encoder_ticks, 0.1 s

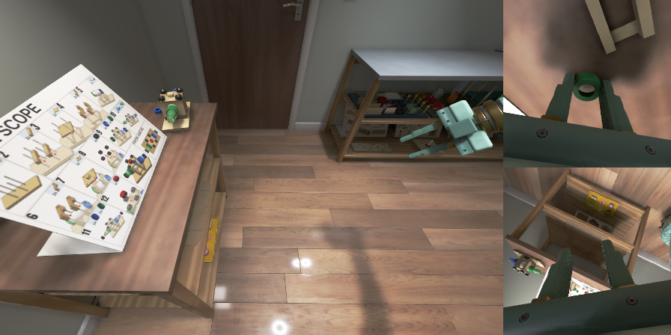R joints 76 59 -45 70 140 -106 96, 605 -386 894, 20 61 -77, -78 -38 -50, 36. L joints 112 71 -118 55 134 -82 -33, 513 637 784, 9 -6 -99, 58 81 1, 30. Torso joints 191. Base. Head 3 48. Camera 214 4 1221, 67 3 -74, 5 -100 0
2915,2724,1541,2848,3637,846,3139,36,3317,2861,707,2669,3569,1113,1670,30,191,0,0,2048,2082,2591

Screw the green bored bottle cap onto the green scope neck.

2915,2724,1541,2848,3637,846,3139,36,3353,2872,718,2682,3563,1063,1700,27,191,0,0,2048,2082,2591
